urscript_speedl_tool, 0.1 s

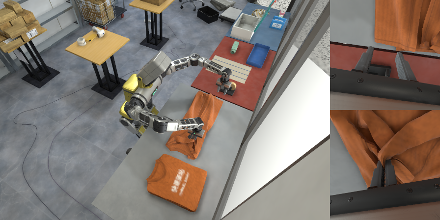R 234 1349 760, 0 100 0, -90 0 44, 4. L 486 1264 1153, 5 100 -2, -81 5 58, 48. Base. Camera 1391, 1 80 60, 100 -1 0

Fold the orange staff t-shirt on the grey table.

speedl(in_tool([-0.020, 0.015, 0.005, 0.00, 0.00, 0.00]), a=5) # right
rq_move(246) # right
speedl(in_tool([0.000, 0.000, 0.000, 0.00, 0.00, 0.00]), a=5) # left
rq_move(144) # left
set_base([0.000, 0.000, 0.00])
